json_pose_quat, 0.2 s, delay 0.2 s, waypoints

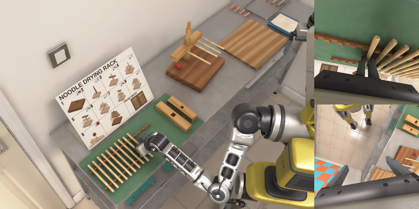R 340 29 445, 0 0 -100, 0 100 0, 110. L 73 611 29, 32 47 -82, -82 57 0, 9. Base. Camera -570 426 1253, 58 10 -81, 17 -99 0
{"right": {"position": [0.340, 0.029, 0.445], "rotation": [0.000, 0.000, 1.000, 0.000], "gripper": 0.110}, "left": {"position": [0.073, 0.611, 0.029], "rotation": [0.265, -0.442, 0.845, 0.140], "gripper": 0.009}, "base": [0.000, 0.000, 0.000]}

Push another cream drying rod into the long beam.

{"left": {"position": [0.073, 0.611, 0.031], "rotation": [0.270, -0.445, 0.842, 0.138], "gripper": 0.000}}
